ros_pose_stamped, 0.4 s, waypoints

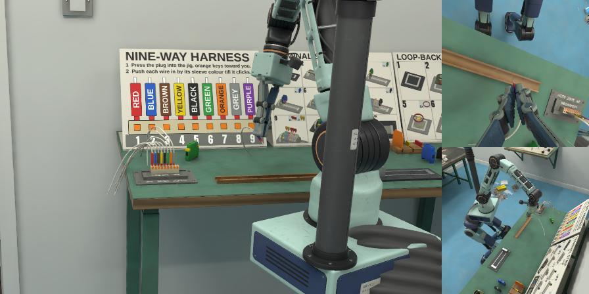R 429 -99 129, -16 28 -94, -24 92 32, 5. Base. Camera -752 818 520, 79 -54 -28, -55 -83 5
pose: {position: {x: 0.4289, y: -0.0986, z: 0.1286}, orientation: {x: 0.132, y: -0.977, z: -0.154, w: 0.063}}
gripper: {position: 0.0047}
base: {forward: 0.0000, left: 0.0000, turn_left: 0.000}

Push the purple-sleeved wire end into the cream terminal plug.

pose: {position: {x: 0.4603, y: -0.0365, z: 0.1395}, orientation: {x: 0.319, y: -0.916, z: -0.205, w: -0.131}}
gripper: {position: 0.0000}
base: {forward: -0.0002, left: -0.0001, turn_left: 0.000}
